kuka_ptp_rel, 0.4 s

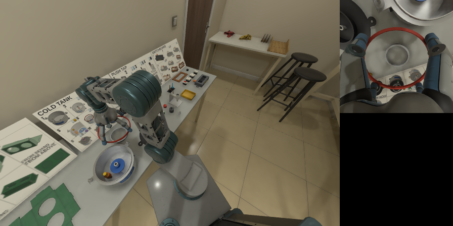R joints -26 -10 4 113 0 62 -17, 472 269 121, 0 1 -100, 60 80 1, 160, tips 0 -99 154, 100 0 154, 0 99 154, -98 0 154. Torso joints 562. Base. Camera 9 130 679, 58 -28 -77, -43 -90 0

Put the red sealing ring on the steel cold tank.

PTP_REL {A1 -5.22, A2 -2.49, A3 -12.90, A4 5.56, A5 0.67, A6 7.11, A7 -0.68}
